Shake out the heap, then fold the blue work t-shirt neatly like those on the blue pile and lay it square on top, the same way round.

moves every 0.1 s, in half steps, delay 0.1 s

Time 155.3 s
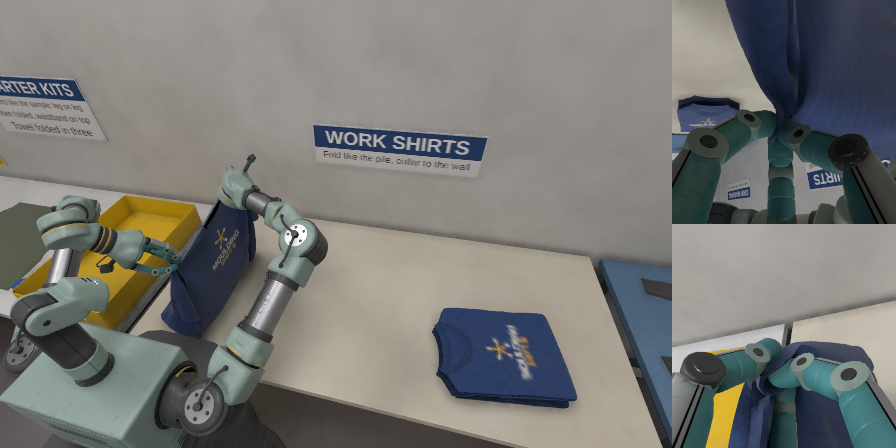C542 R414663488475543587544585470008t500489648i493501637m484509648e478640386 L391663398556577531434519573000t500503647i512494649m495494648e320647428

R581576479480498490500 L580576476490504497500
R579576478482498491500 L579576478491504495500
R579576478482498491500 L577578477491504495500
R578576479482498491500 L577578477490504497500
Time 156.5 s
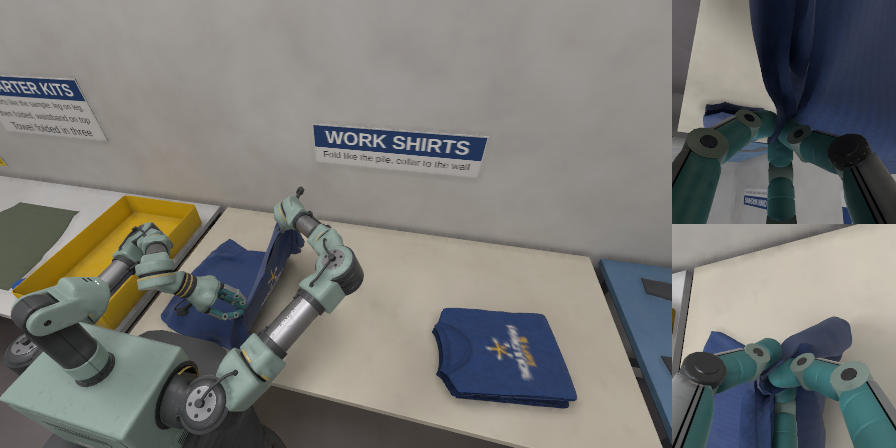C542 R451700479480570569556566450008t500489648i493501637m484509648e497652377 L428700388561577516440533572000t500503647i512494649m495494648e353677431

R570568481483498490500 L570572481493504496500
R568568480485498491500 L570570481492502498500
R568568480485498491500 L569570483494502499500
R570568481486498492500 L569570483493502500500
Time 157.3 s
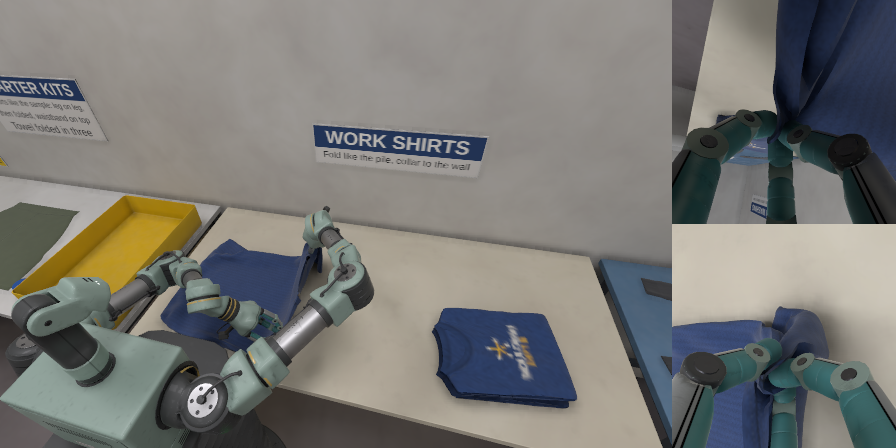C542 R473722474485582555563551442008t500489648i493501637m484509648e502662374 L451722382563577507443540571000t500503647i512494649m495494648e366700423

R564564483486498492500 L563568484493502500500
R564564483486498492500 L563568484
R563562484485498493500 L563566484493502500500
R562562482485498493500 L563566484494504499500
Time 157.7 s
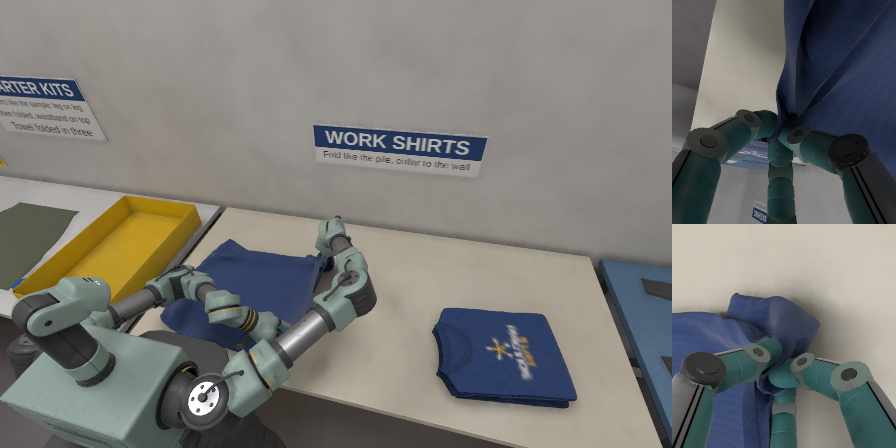C542 R484733471487586549565545439008t500489648i493501637m484509648e504667374 L461733380564577504443543570000t500503647i512495649m495494648e371709417

R561560483488496493500 L563564484494504499500
R561560483488496493500 L562564486494504499500e527536463
R561560483488498493500 L560562485494502499500e531520467
R561560483486498492500 L559564487494502499500e530520466
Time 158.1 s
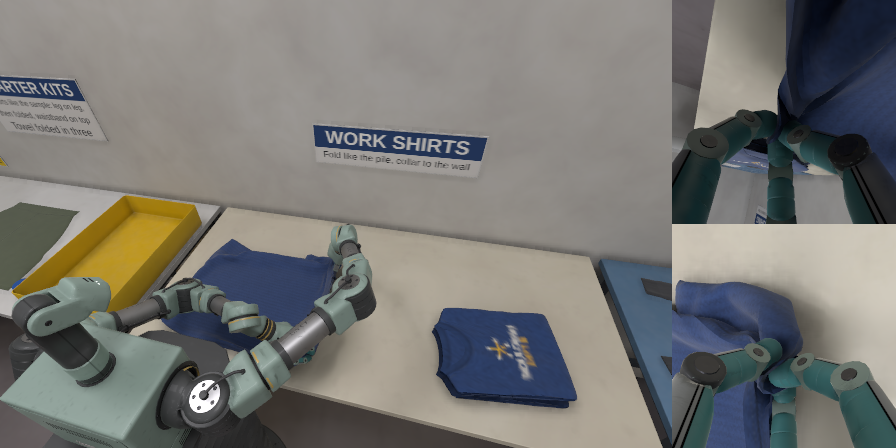C542 R494743468489590543568538437008t500489647i493501637m484509648e504672374 L471743377564577500445546570000t500503647i512495649m495494648e376717411

R559560484486498492500 L560562485494502499500
R556554485488498493500 L555558486493502500500
R538540488491498495500 L539540489
R522520490 L520524494
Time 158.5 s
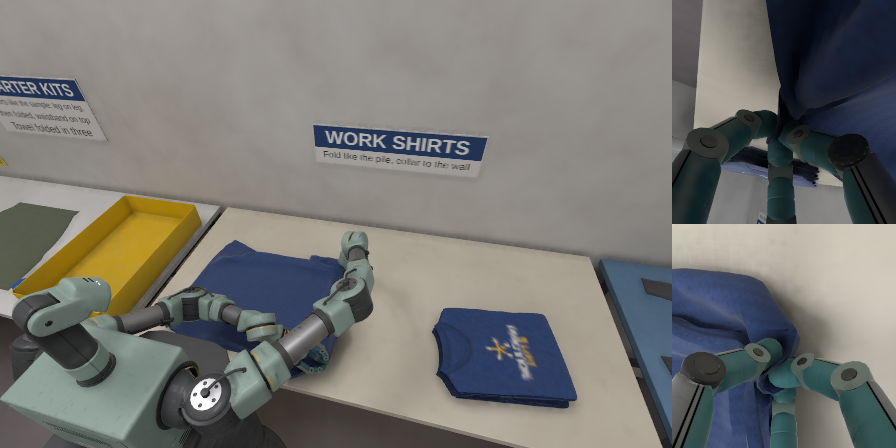C542 R504753466492593536570531436008t500490647i493501637m484509648e502678377 L481753375564577497446548568000t500503647i512495649m495494648e380720405

L507508497
R499498497
hold
hold
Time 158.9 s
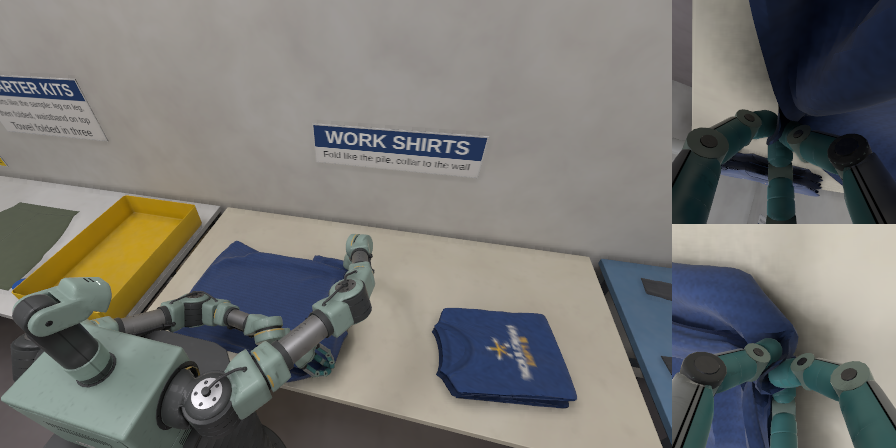C542 R507756465493594534571529435008t500490647i493501637m484509648e501680377 L484756374564577495446549568000t500503647i512495649m495494648e382722403

hold
hold
R495496497
R493494496
R493494496
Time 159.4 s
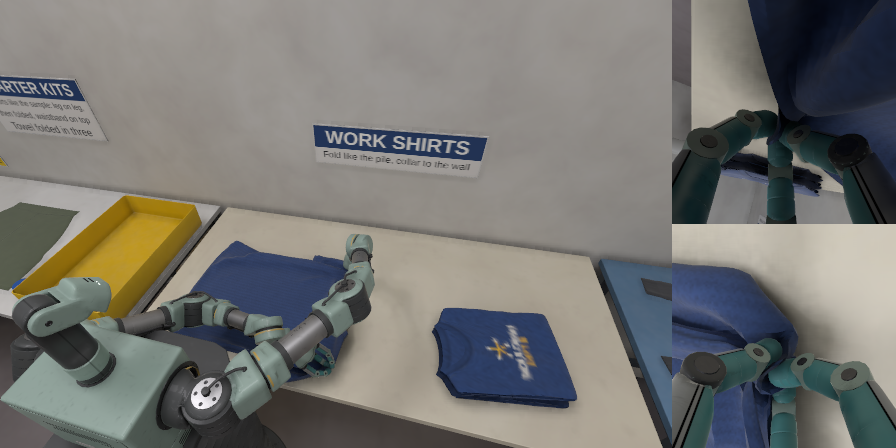C542 R507756465493594534571529435008t500490647i493501637m484509648e501680378 L484756374564577495446549568000t500503647i512495649m495494648e382722402

hold
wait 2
R497496498 Le502494504
L499496497e503476514
Le504458524
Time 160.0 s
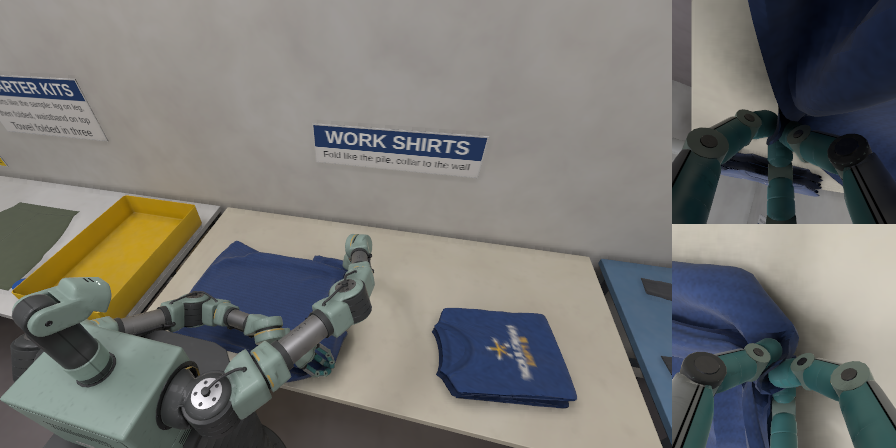C542 R506756465493594534571529435008t500490647i493501637m484509648e501680377 L484756374564577495446549568000t500503647i512495649m495494648e382722403

Le509444528
Le510440527
R500502496 L501500498501502503500
R507506492 L505502499500502507500
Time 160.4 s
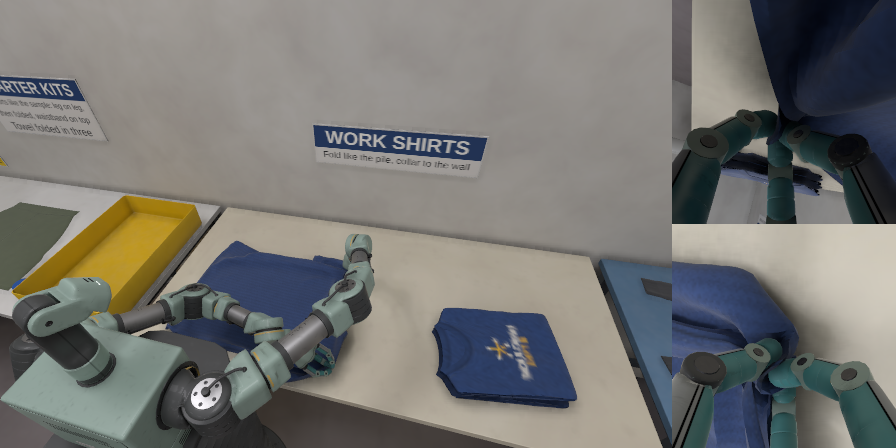C542 R506756465493594534571529435008t500490647i493501637m484509648e501680377 L484756374564577496446549568000t500503647i512495649m495494648e383715406

R511512490 L510504499501502510500
R512512488 L511502497500500512500
R508508491
hold
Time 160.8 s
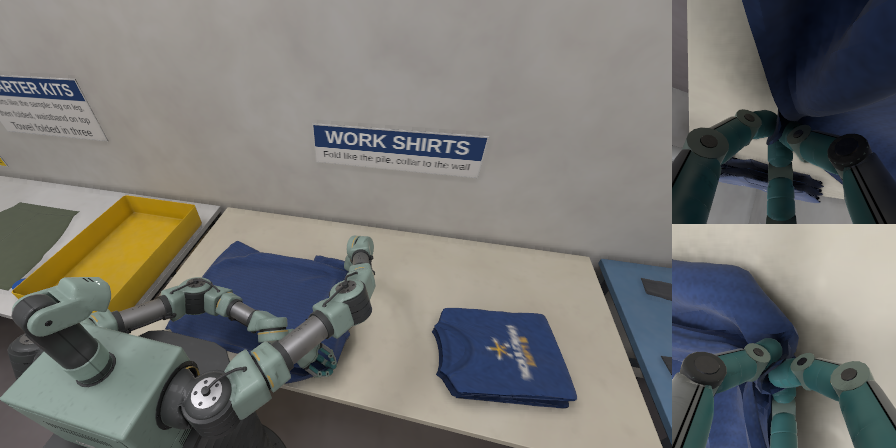C542 R508758464493594534571528435008t500490647i493501637m484509648e502681377 L485757374560579495444547569000t500503647i512495649m495494648e386710406

hold
R497498498 L498498499
hold
L498498499
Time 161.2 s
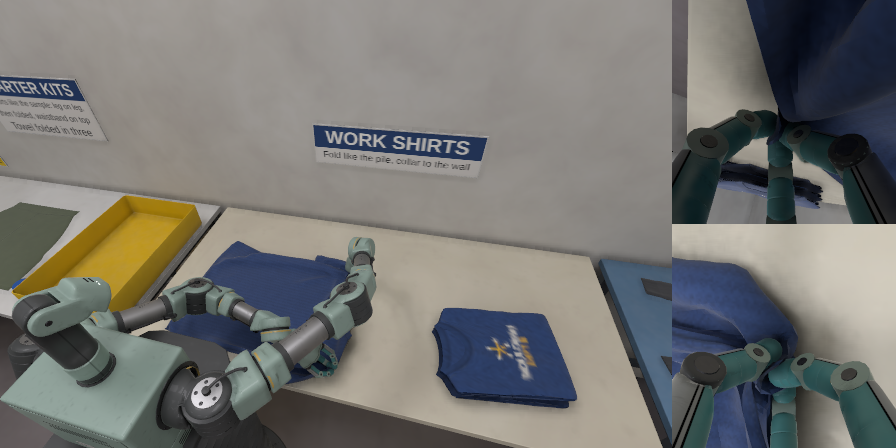C542 R509758464493594534571529435008t500489647i493501637m484509648e502682377 L486757374559581495443545568000t500503647i512495649m495494648e387709406

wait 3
L496496500
hold
hold
L497498498
hold
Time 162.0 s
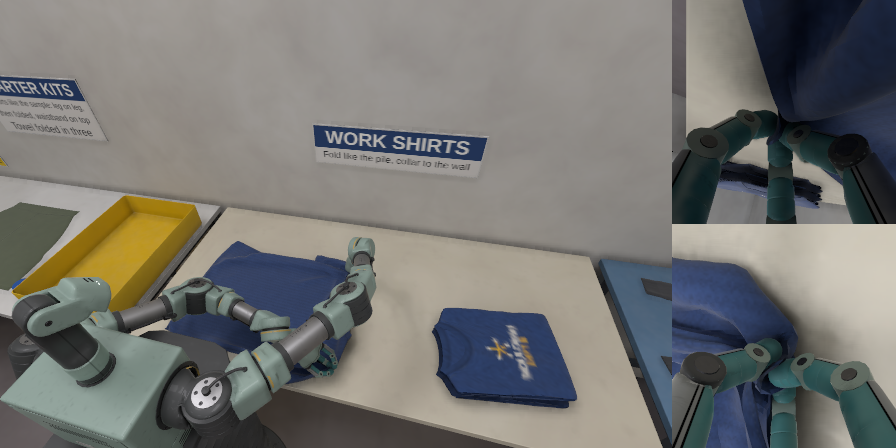C542 R509759464493594534571529435008t500490647i493501637m484509648e502682377 L486757374559581496443545568000t500503647i512495649m495494648e387709406

hold
Rt500494499i522509510m503498498 Lt500474481i464520469m531521469
Rt500484499i534515511m495503498 Lt500489490i476512482m518514483
Rt500473497i547522509m486508497 Lt500517500i501498495m492499496
Rt500476499i535517503m480511498 Lt500528501i517488498m475489499
Rt500488500i513506499m487507500 Lt500532501i520485499m472486500
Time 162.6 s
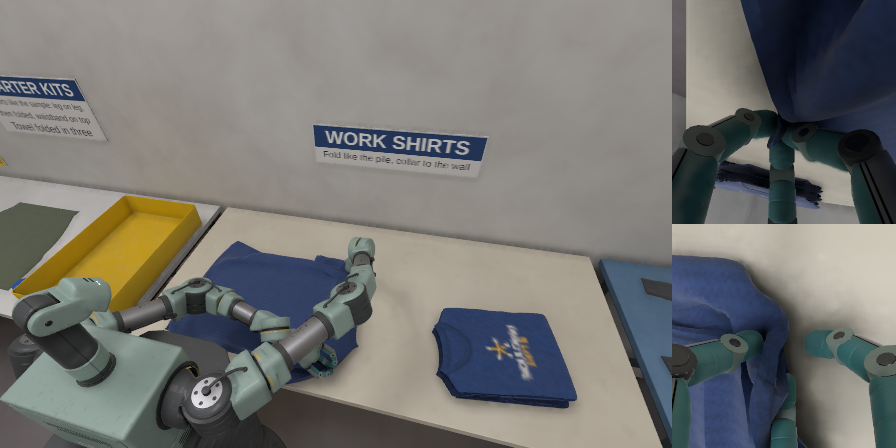C542 R509759464493594534571529435042t500470646i528516648m478513646e502682377 L486757374559581495443545568004t500509645i512495646m493496645e387709406

Rt500498501i499499499m494503501 L497496498502500501500t500523500i520487501m476487501
Ri494498499m502499501 Lt500510499i509495500m490494500
Rt500510497i485492496m514492496 Lt500505500
Rt500519494i476487491m524486491 Lt500503501m501500501
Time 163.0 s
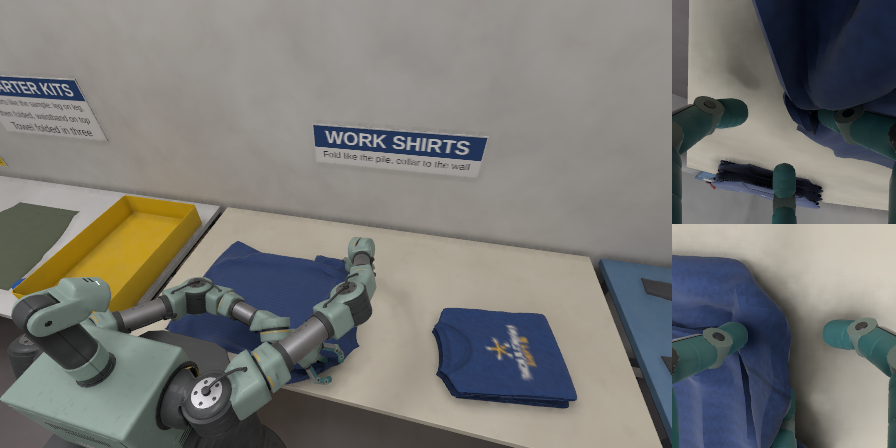C542 R509758464493594534571528435055t500464646i533519646m471517646e502682377 L486757374559581496443545569056t500535646i531482646m468482646e387709406

Rt500517495i480488493m521488492 Lt500503501
Rt500508499i491495498m509495498
Rt500486505i515509506m481511507 Lt500504501
Rt500483505i518511507m478513508
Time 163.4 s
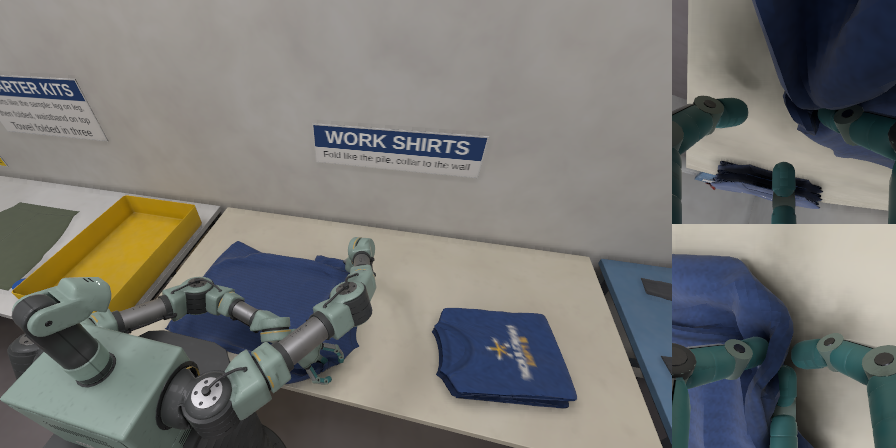C542 R509759464493594534571528435014t500481642i513508640m491505639e502682377 L486757374558581496443545569055t500535646i531482646m469482647e387709406

Ri515509505
Rt500495501 Lt500504502
hold
Rm496502501
Rm496502501
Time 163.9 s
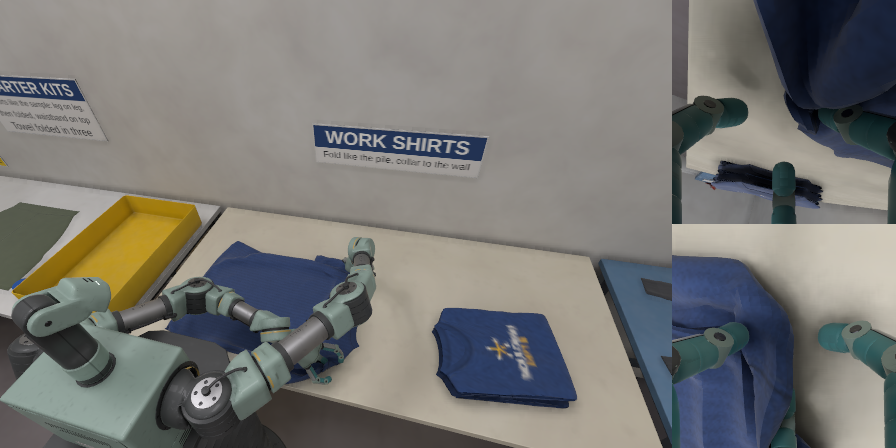C542 R509758464493594534571529435053t500464647i530518647m471516646e502682377 L486757374558581496443545569055t500535647i531482646m469482647e387709406

Rm496503501
Lt500505501
Rm496503501
hold
Rm496503501
hold
R507494497m496503501 L497490501
R520486494 L497476501499500502500
R533478492m496504501 L495458501t500505500
R542472488m497503501 L493448500501500503500t500501500
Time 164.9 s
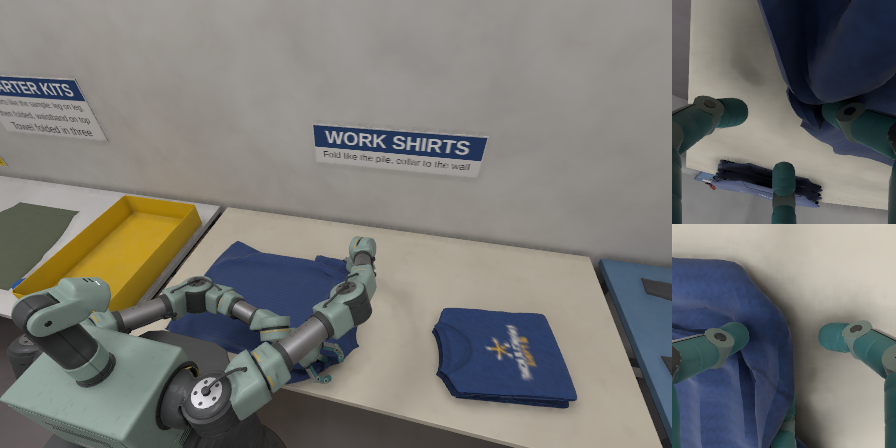C542 R510758464493594534571528435056t500464647i530518647m468518647e502682377 L486755374558581496442544569058t500539648i531482646m469482647e388708406

R541466487m501500500 L489440498500500504500t500497499
R538462483498502499500m502498500 L486438501501500505500
R533460480498508499500m503498499 L477436503500500507500t500497500e504444516
R532456477496518502500m502498499 L468434506503500511500t500498500
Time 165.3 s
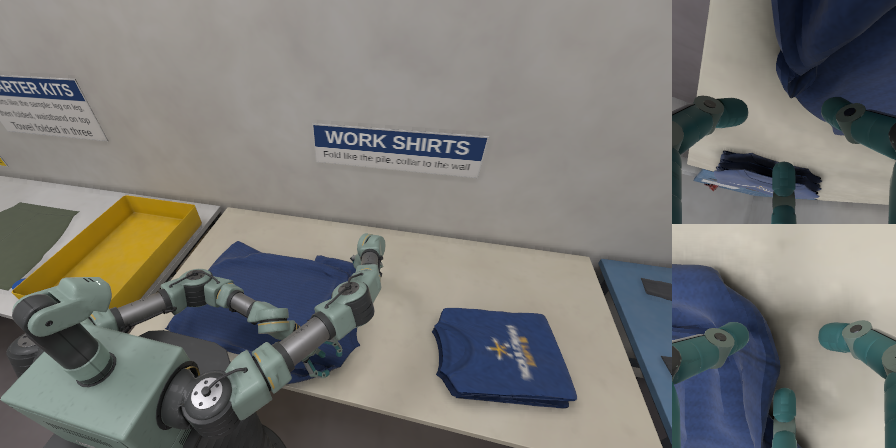C542 R517753462493594534570528435056t500464647i530518647m467519647e503680376 L484747375556583496441543569057t500537647i531482646m469482647e388702408

R532452475496526502500 L451430512504498512500
R531444472495530504500 L431426517505500515500
R530442466495532504500 L412424522505498515500
R527436463493532503500 L396422529505500515500
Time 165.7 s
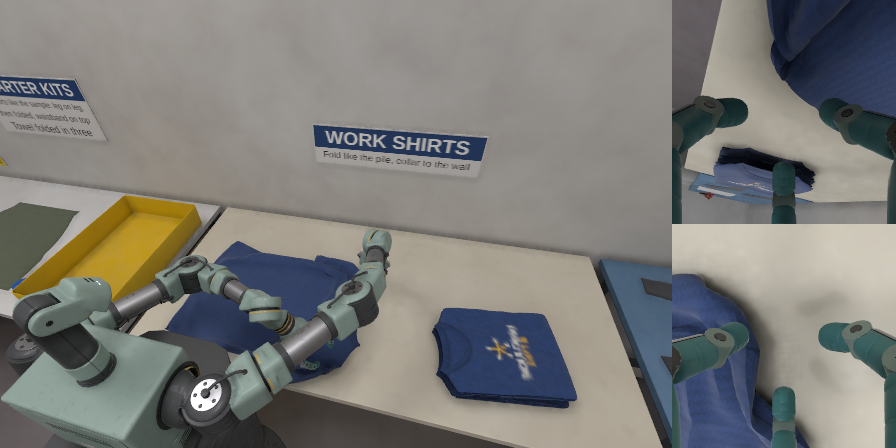C542 R523746459496595532561528426055t500464647i530518647m469518646e505676373 L477737377551586498438538569056t500536647i531482646m469482647e387692412

R527436460492532505500 L383424532504500516500
R523434458492532505500 L373424536504500516500
R520436459494532506500 L370428538504498516500
R517438456495532504500e512456477 L367432539504498516500
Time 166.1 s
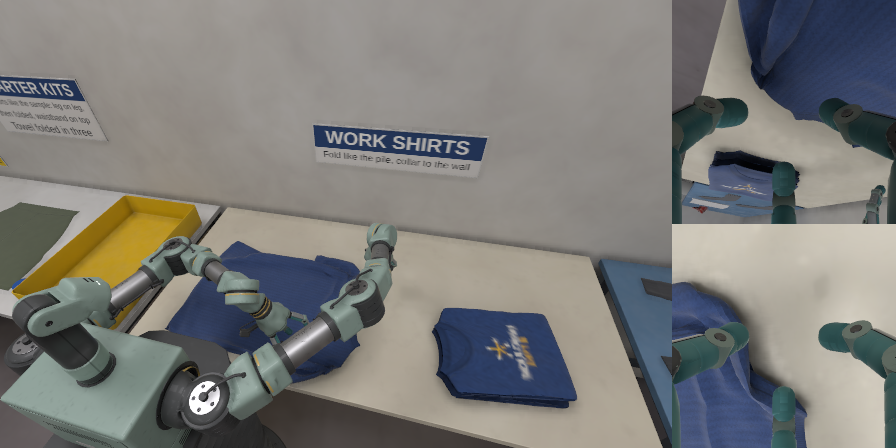C542 R527737453499596529547526416055t500464647i530518647m469518646e508670368 L459725382544590500435531570056t500536647i531482646m469482647e378680420

R511440458495532504500 L371438536504498516500
R509444459495534504500 L375444537504500516500
R502448462494536506500 L382450534502500515500
R500452461496538507500 L386456534502500513500
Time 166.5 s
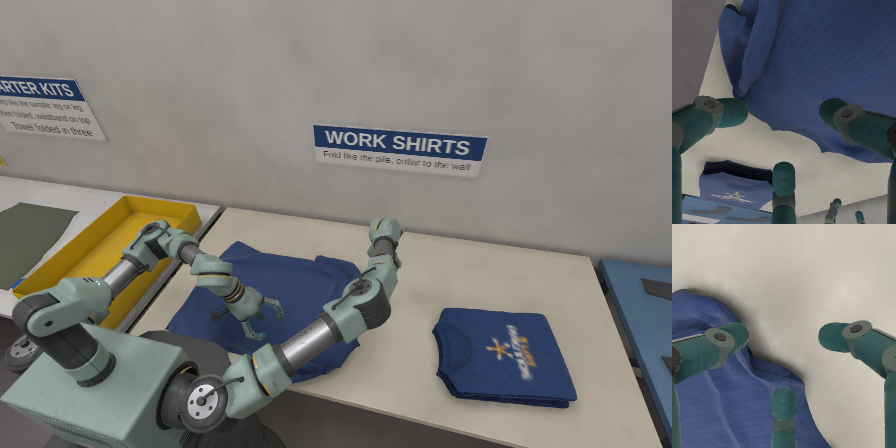C542 R530729447502596527531525408055t500464647i530518647m469518646e510662363 L440716388536593503433524570056t500536647i531482646m469482647e364670427

R499454462498540508500 L391458534500500512500
R498456461499542506500 L392460535500500512500
R497456463500544507500 L392460535500500512500
R495456462500544507500 L392462535498500511500
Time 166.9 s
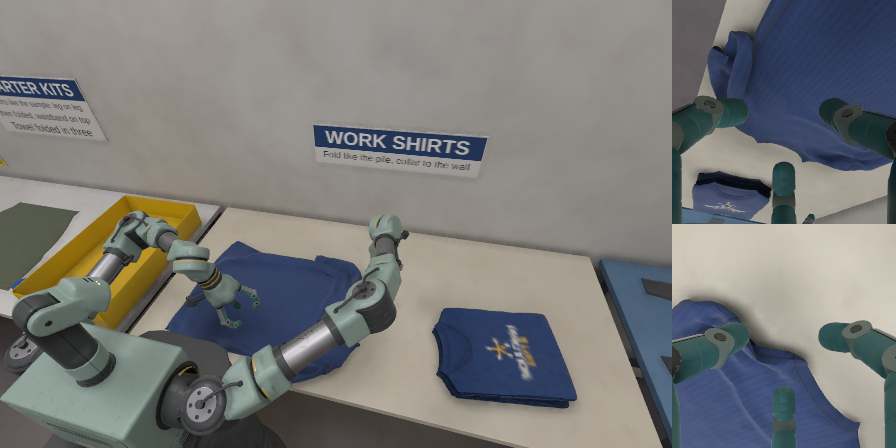C542 R530722441504597525509525404055t500464647i530518647m469518646e512658358 L423710394531595503431520570056t500536647i531482646m469482647e350664431

R497456463500544507500 L393462534498500511500
R497458463500544507500 L392462535498500511500
R497458463499544506500e508492475 L392464535498500511500
R497460463499544506500 L392464535498500511500
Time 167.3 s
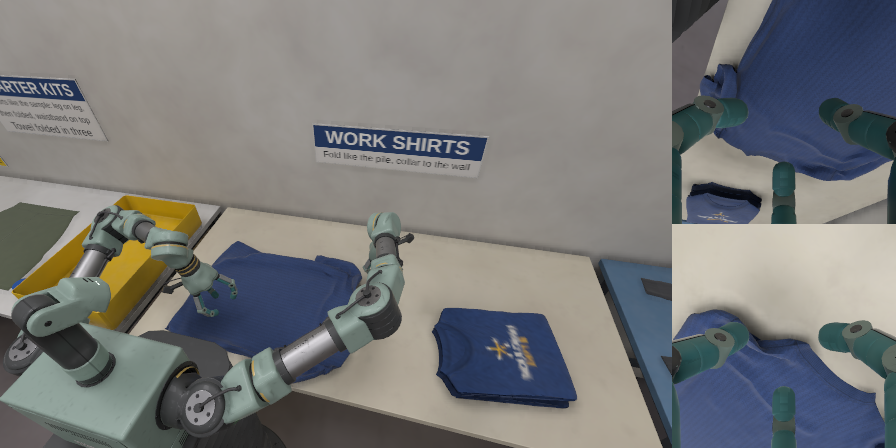C542 R530716436506597525485525404055t500464647i530518647m469518646e514654352 L406704399525597502430517570056t500536647i531482646m469482647e334660432

R497460463500542507500 L392466535500500512500
R497460463500542507500 L392468535500500512500
R497460463500544507500 L392468535501500510500
R497462463498544508500 L392470535499500509500
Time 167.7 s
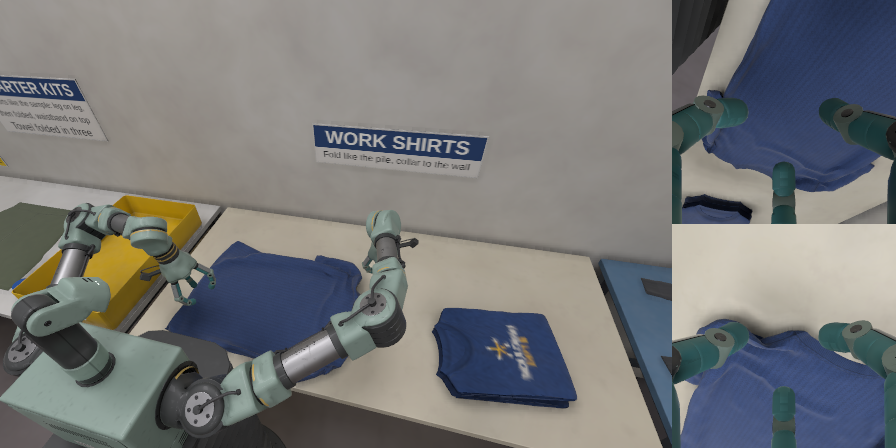C542 R530710430508597523463524410055t500464647i530518647m469518646e516652347 L390700405520598502429513570056t500536647i531482646m469482647e317656431

R496464465499544509500 L391470537499500509500
R496466465500542507500 L393472538498500511500
R496466465500544507500 L393474538498500511500
R495466462499544506500 L393476538500500512500
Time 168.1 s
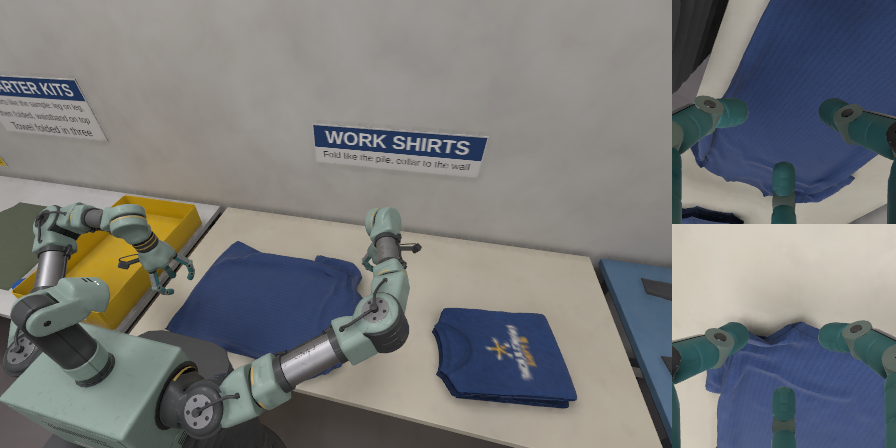C542 R530705425509597521442522422055t500464647i530518647m469518646e517650342 L374695411515599502429510570056t500536647i531482646m469482647e300654426

R497468463499544506500 L391478537500500512500
R495468462499542506500 L390478539500500512500
R494470464500542507500 L390480539498500511500
R494470464500544507500 L392484540498500511500
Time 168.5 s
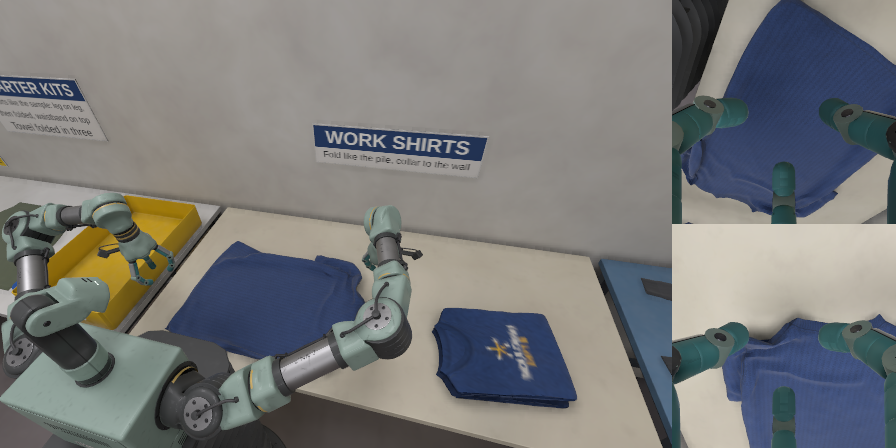C542 R529701419510598519425520437055t500464647i530518647m469518646e517649338 L357692418510600501429506570056t500536647i531482646m469482647e285652419

R494474464499544509500e505504484 L392486540499500509500
R497474463499544509500 L391488542501500510500
R494476464500544507500 L391490542500500512500
R494478464499544506500 L391492542500500512500
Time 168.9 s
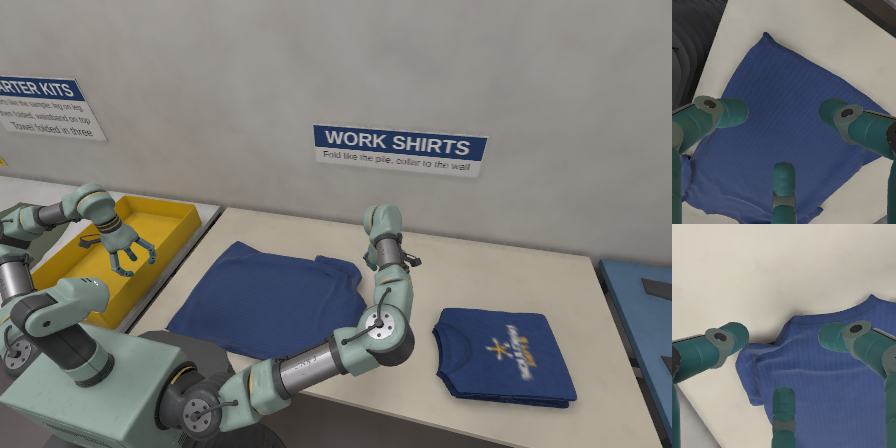C542 R529697414510598516411516456055t500464647i530518647m469518646e518649335 L340690424505600500428503570056t500536647i531482646m469482647e273652411

R495482469500534504500 L412494533499500509500
R496488479500522504500 L444496520
hold
hold
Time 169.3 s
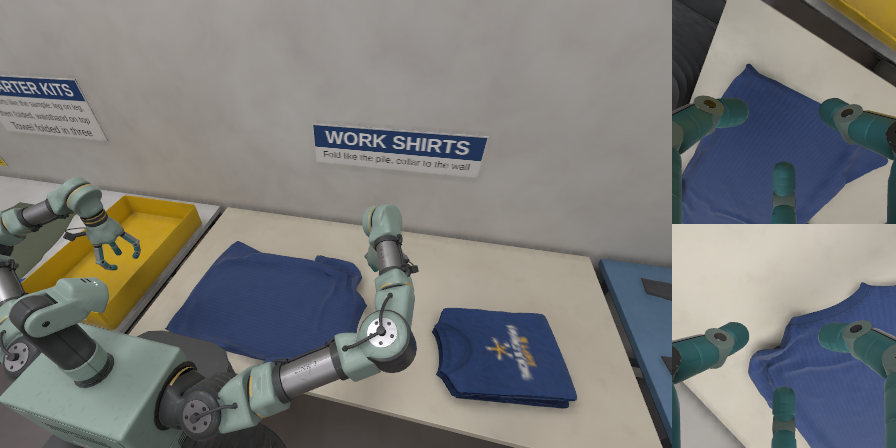C542 R528695410510598515405514473055t500464647i530518647m469518646e519649332 L328690429501600500428501570056t500536647i531482646m469482647e266652404

L498498499
hold
hold
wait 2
R498496499 L499498497
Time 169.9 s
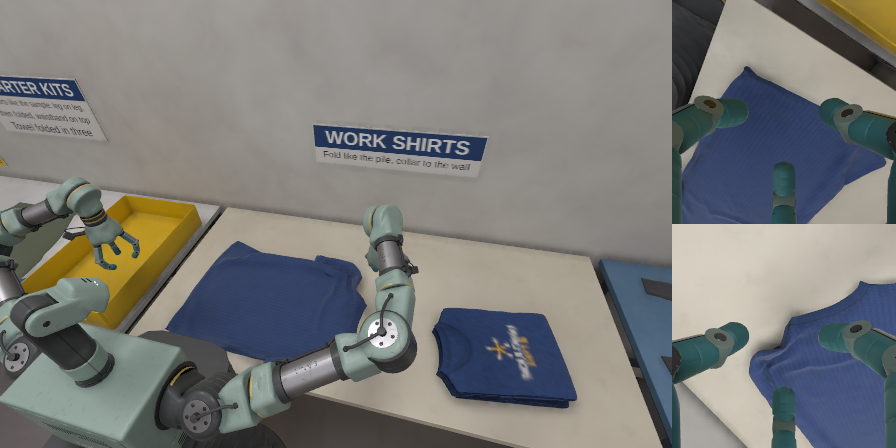C542 R528695410509598515404513474055t500464647i530518647m469518646e519649331 L327690429500600500428500570056t500536647i531482646m469482647e265652403

hold
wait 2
R470510531499488497500t500504500i497498500m504498500 L520510529504512500500t500496500i496502501m504502500
R441524563500476496500 L541522560509524501500
R416538592501464494500t500501500i499499500m501500500 L560534590511536502500i496502500
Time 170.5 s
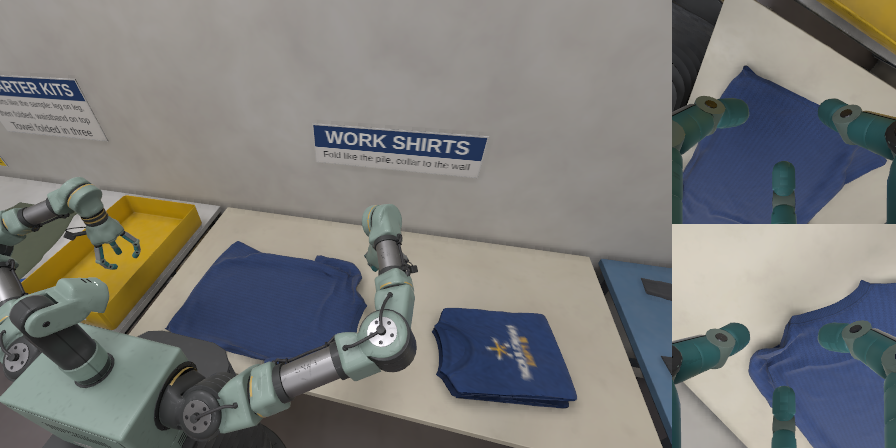C542 R527695411510598515405514471052t500466647i529517647m470517646e519649332 L328690431500600501430499571052t500534647i530483647m471483647e265652404

R409546604504460493500t500506498i493496498m506496498 L566542603512540503500t500495498i495503498m506504498
R411548605504458493500t500501500i499499500m501499500 L570546605513542501500t500499500i499501500m500501500
R411548601506458494500t500505499i495497499m505497499 L570546601513542501500e570508554
R415548598506458494500t500498501i502501501m499501501 L568548597514542499500m498499501
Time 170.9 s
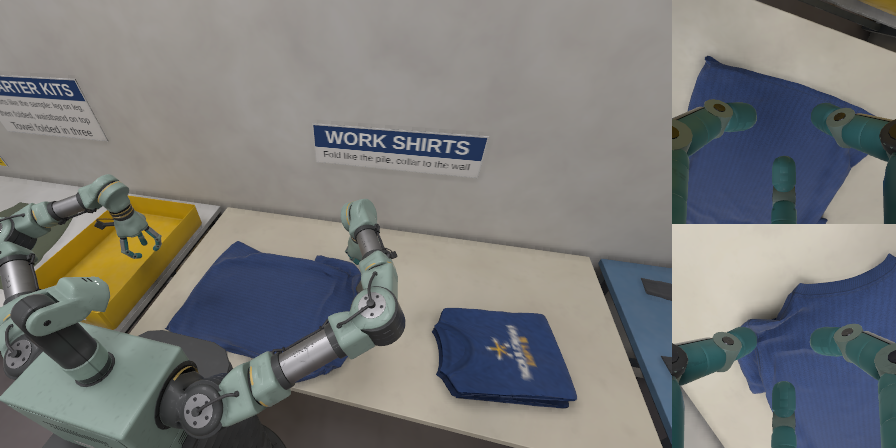C542 R514702428510598518414517452043t500470646i525515646m474515646e515649345 L339697447500600507446494584044t500530646i526485646m475486646e275652412

R419548596505458496500 L568550597514542499500
R423552596503458495500 L568554597516544500500
R427554594503458495500t500499500 L567558599516544500500
R430556593504458493500 L566560596516544500500
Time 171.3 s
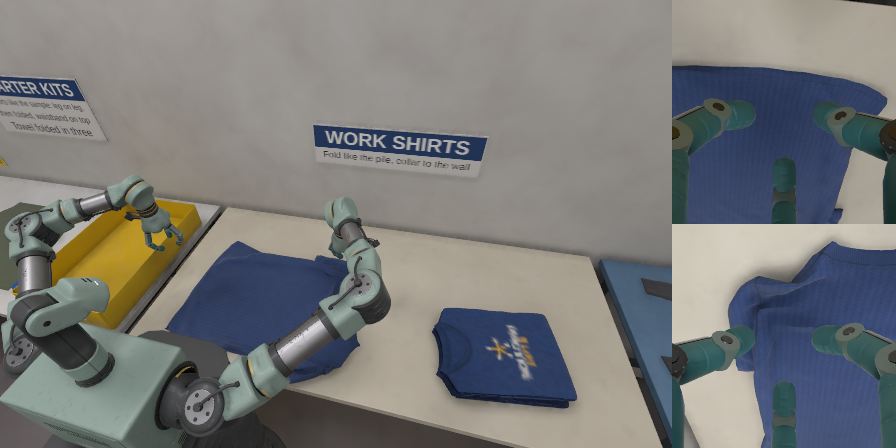C542 R502710443508597521427520435045t500469647i527515647m474515646e510651359 L349705462502599513467488594046t500531647i527484647m473485647e286654420

R435556589504458493500 L564560595513542501500
R438556587504462493500 L565562593513538501500
R444558585504466493500 L565564593512534503500
R447560585504470493500 L565568590512530503500
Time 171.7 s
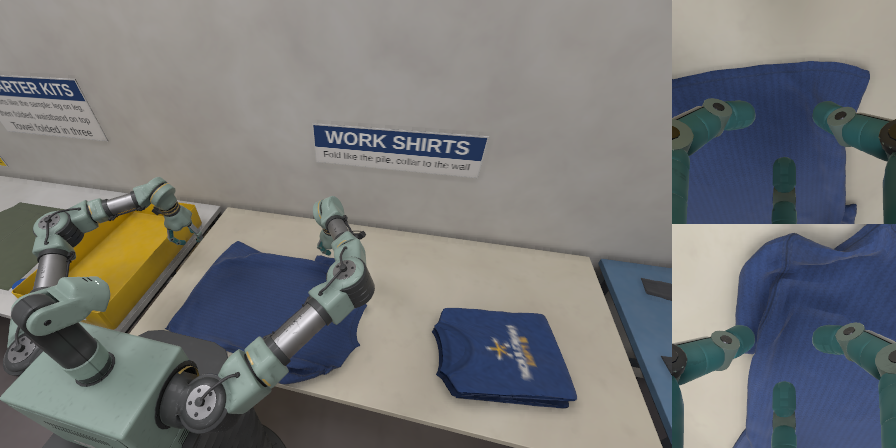C542 R492719457507597524444524421046t500469646i527515647m473516646e503656372 L360715478504598519488482598046t500531647i527484647m473485647e297659426

R448564583505472491500 L565570590512528503500
R450564579503474490500 L563574589512526503500
R454566577503474490500 L562578587511526504500
R456566576503476490500 L562582587511524504500
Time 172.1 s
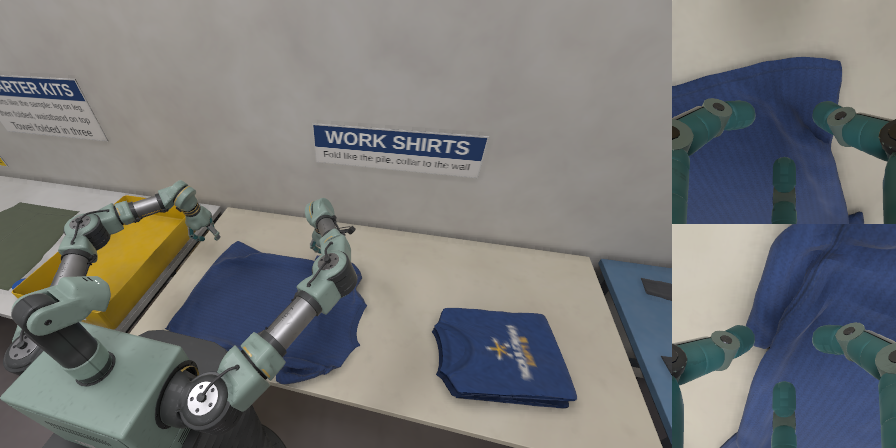C542 R484729471507596527457527414046t500469646i527515647m473516646e493663384 L370726492506597523503477597046t500531647i527484647m473485647e311666432

R460568574502476492500 L560584583511524504500
R466562564504478493500 L555578575511522504500
R472554553504480493500 L546568563510520503500
R478546545503482495500 L540558554510518503500
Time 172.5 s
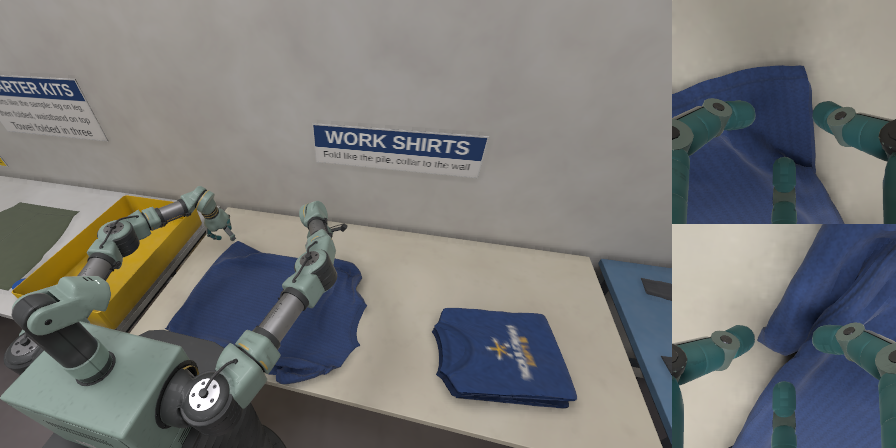C542 R478740483507596528470529409046t500469646i527515647m473516646e480672394 L379739505507596527516472595046t500531647i527485647m473485647e328676434

R484534530503488495500 L529542536
R489520514 L516526519506508501500
R493508503
hold
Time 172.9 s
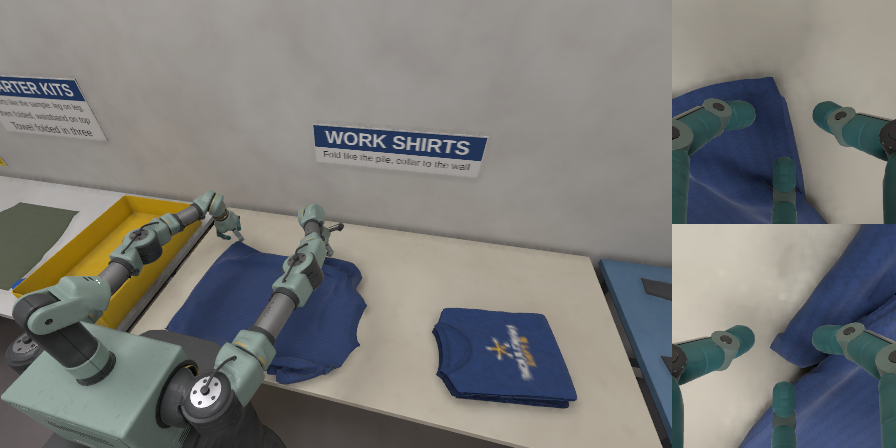C542 R476746488507595530476531408046t500469646i527515647m473516646e471679400 L384746512507595529523470593046t500531647i527484647m473485647e345682433

hold
hold
hold
L497496493
R500496493
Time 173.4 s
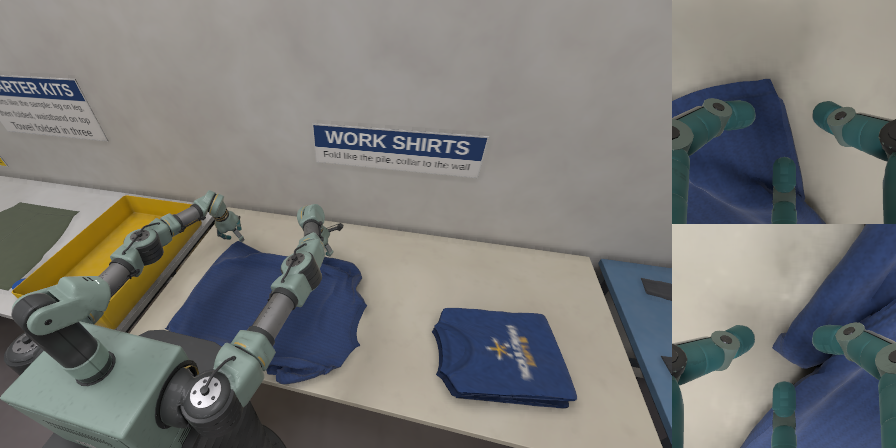C542 R476746489508595530476531408046t500469646i527515647m473516646e470679400 L384746512507595530523469592046t500531647i527484647m473485647e345683432

R500496488
hold
hold
hold
hold
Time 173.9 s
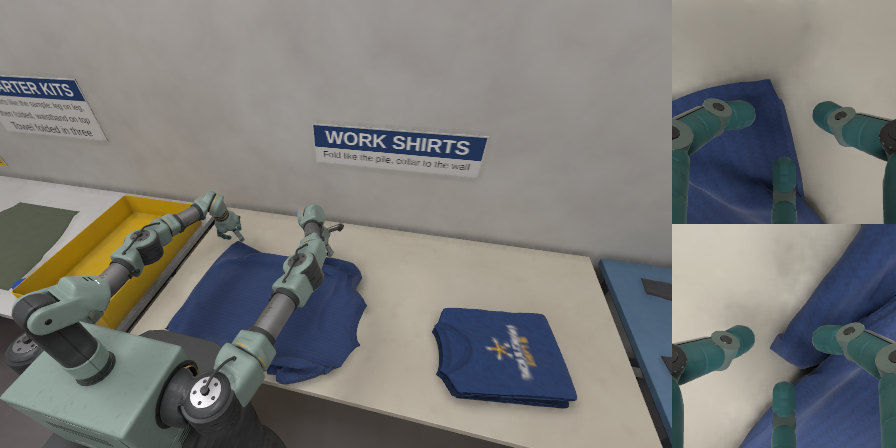C542 R476746488508595530476531408046t500469646i527515647m473516646e471679399 L384746513507595530523469592046t500531647i527484647m473485647e346683432

R504516493 L499516490
R510536492 L503536488
R511550493 L504550486
R511552493 L506552487
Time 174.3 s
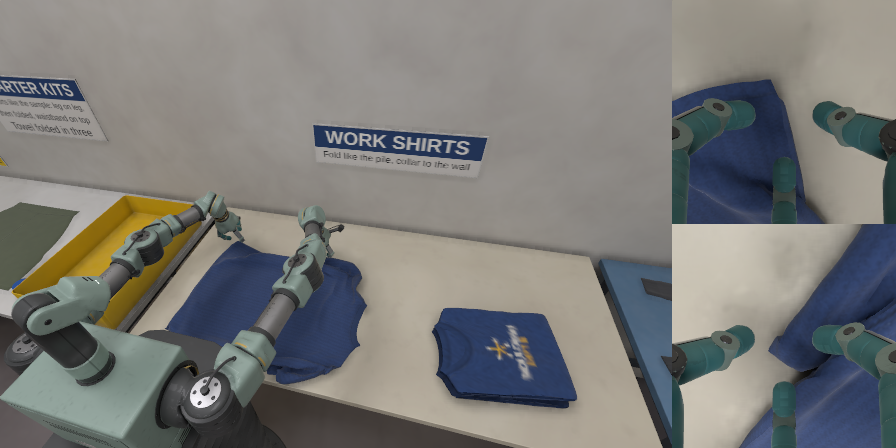C542 R477748488508595530476531408046t500469646i527515647m473516646e471680400 L384748512507595530523469592046t500531647i527484647m473485647e346684432

R506546494 L502546489
R502540492 L499542490
R498532492 L496534491
R498526492 L496528491
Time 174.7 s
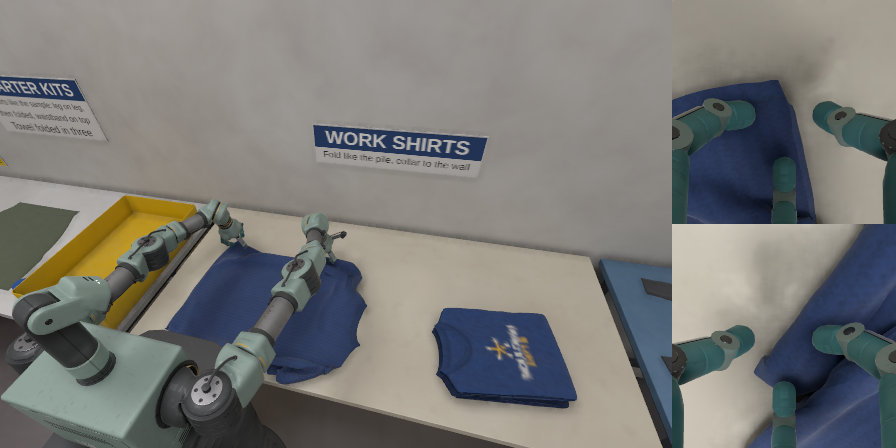C542 R479756488508595530476531408046t500469646i527515647m473516646e468686400 L385756512507595530523469592046t500531647i527484647m473485647e349689431

R498516492
hold
L497504489
Li500499500
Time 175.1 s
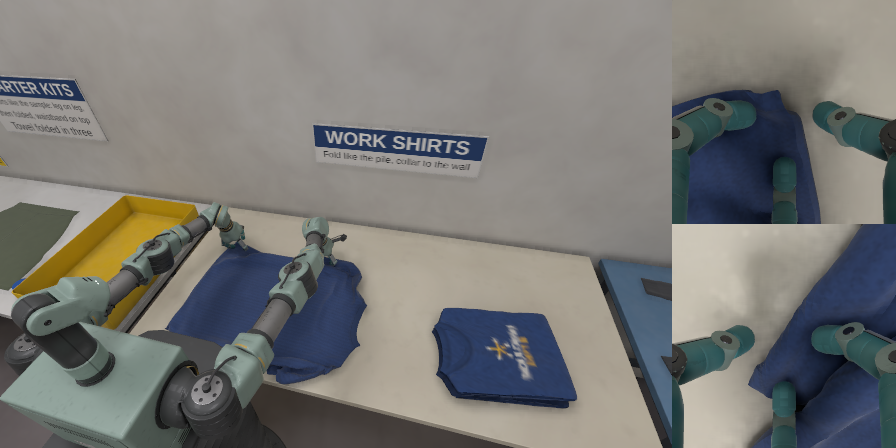C542 R479759488508595530476531408045t500469646i526515646m473515646e466689401 L385759512507595530523469592045t500531647i527485647m473485647e353691430

Lm499498500
R495502492i501502501 Li500498500
Rt500504500i497500501m503499501 Lt500495499i496501500m503501500
Rt500505500i496499500m504498500 Lt500494500
L496504491
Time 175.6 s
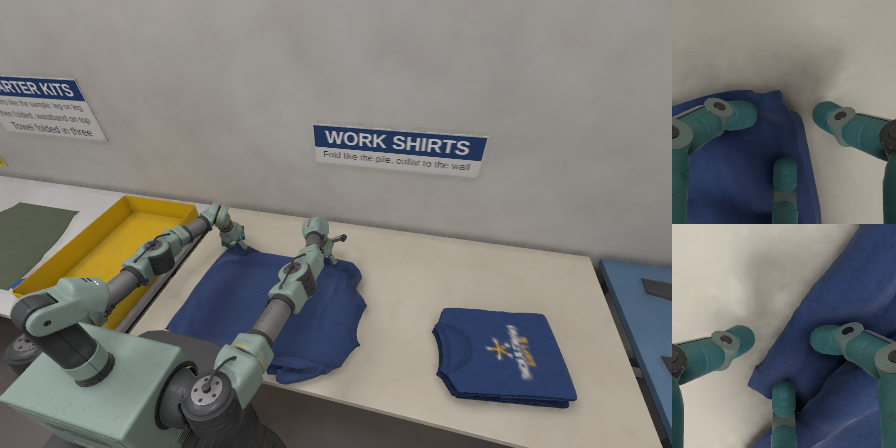C542 R479759488508595530476531408044t500469646i526514646m474515646e466689401 L385759512507595530523469592044t500530647i526486646m474486646e353692430

Rt500505500i496499500m504498500 Lt500495500i496501501m503501501
Rt500505500i497499501m504498500 Lt500495500m503501501
Rt500505500i497499501 Lt500495500i496501501m503501501
Rt500505500i497499501m504498500 Lt500495500i496501500m504501500
